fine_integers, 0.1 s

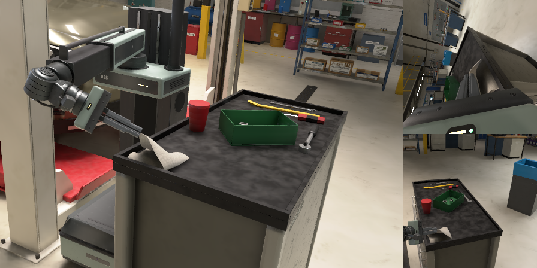R 713 460 1040, -39 82 -41, 59 -11 -80, 2. Camera 1512 963 1414, -86 -35 -36, -41 91 9
71343,45998,103981,-17700,-9083,-364,215

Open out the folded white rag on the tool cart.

71349,46012,106667,-17818,-9134,-360,0
